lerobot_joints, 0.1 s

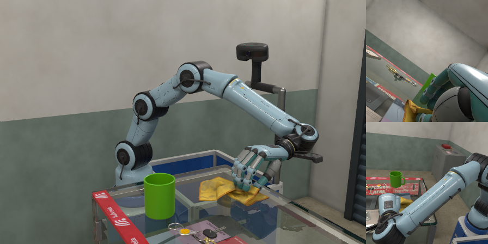R joints -116 24 24 68 -69 101 122, 173 688 933, 64 7 -76, 76 8 64, 17, tips 18 38 148, 25 73 149, 5 73 149, -15 73 145, -33 75 130. Camera 804 1464 1370, -46 -85 -25, -88 48 0
{"j1.pos": -116.1, "j2.pos": 24.4, "j3.pos": 24.5, "j4.pos": 68.4, "j5.pos": -69.1, "j6.pos": 101.0, "j7.pos": 121.7, "grip.pos": 14, "thumb_x.pos": 18.1, "thumb_y.pos": 38.5, "thumb_z.pos": 147.7, "index_x.pos": 25.3, "index_y.pos": 72.8, "index_z.pos": 148.8, "middle_x.pos": 4.5, "middle_y.pos": 72.8, "middle_z.pos": 149.1, "ring_x.pos": -14.8, "ring_y.pos": 73.0, "ring_z.pos": 144.9, "little_x.pos": -33.3, "little_y.pos": 75.1, "little_z.pos": 130.1}

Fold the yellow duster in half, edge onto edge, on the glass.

{"j1.pos": -117.7, "j2.pos": 25.4, "j3.pos": 23.7, "j4.pos": 67.0, "j5.pos": -68.5, "j6.pos": 102.8, "j7.pos": 121.1, "grip.pos": 15, "thumb_x.pos": 18.1, "thumb_y.pos": 38.5, "thumb_z.pos": 147.6, "index_x.pos": 25.4, "index_y.pos": 72.7, "index_z.pos": 148.8, "middle_x.pos": 4.8, "middle_y.pos": 73.5, "middle_z.pos": 149.4, "ring_x.pos": -14.8, "ring_y.pos": 73.1, "ring_z.pos": 144.8, "little_x.pos": -33.2, "little_y.pos": 75.2, "little_z.pos": 130.1}
